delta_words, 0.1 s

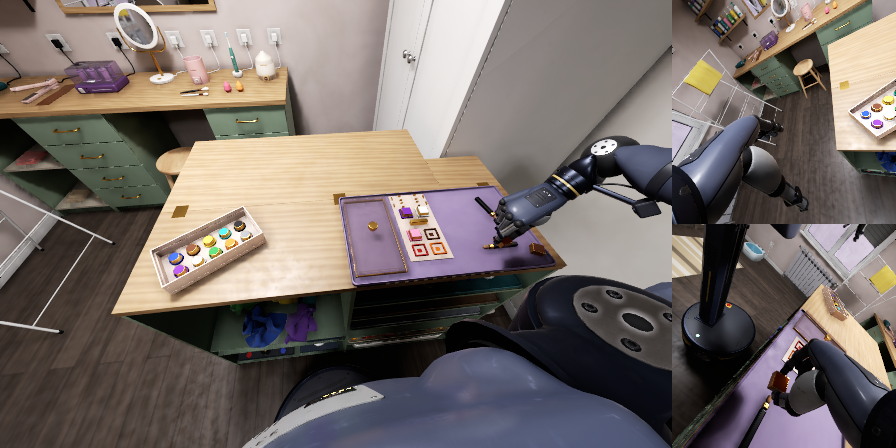R 402 445 313, 1 100 0, -96 0 -27, 12, tips 15 28 124, 15 66 125, 6 44 63, -10 41 57, -22 41 52. L -514 224 73, 0 100 0, 60 0 -80, 96, tips 15 12 123, 21 -106 124, 4 -106 125, -13 -107 122, -28 -104 102. Camera 533, 0 78 62, 100 0 0

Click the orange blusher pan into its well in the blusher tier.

R left 52 away 8 cw 4 close 12t501512497i502489497m500500500r499500500l500500500 L right 0
